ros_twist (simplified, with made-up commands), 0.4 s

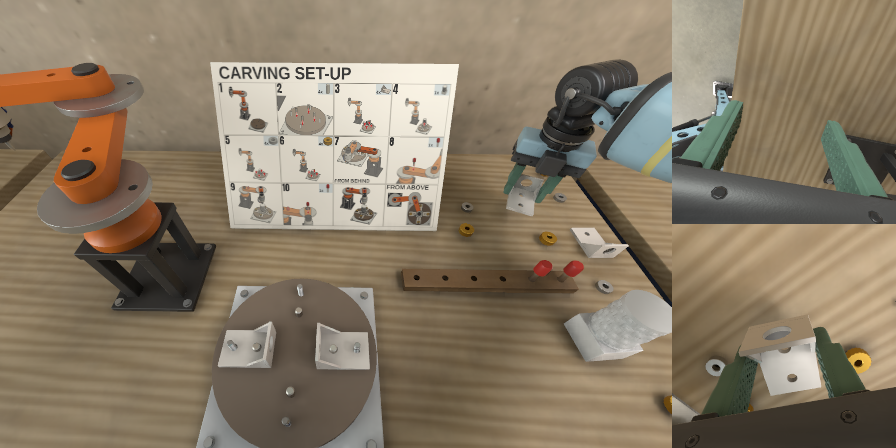R 639 -379 60, 1 0 -100, -43 -90 0, 48. L 262 480 207, 1 1 -100, 100 -2 1, 68. Base. Head 0 50. Camera 209 0 471, 64 0 -77, 0 -100 0

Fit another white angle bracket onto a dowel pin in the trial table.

right_twist: {linear: {x: -0.148, y: 0.177, z: 0.060}, angular: {x: 0.00, y: 0.01, z: 0.20}}
right_gripper: {position: 0.038}
left_twist: {linear: {x: 0.000, y: 0.000, z: 0.000}, angular: {x: 0.00, y: 0.00, z: 0.00}}
left_gripper: {position: 0.068}
cmd_vel: {linear: {x: 0.000, y: 0.000}, angular: {z: 0.000}}
head: {pan: 0.00, tilt: 0.00}
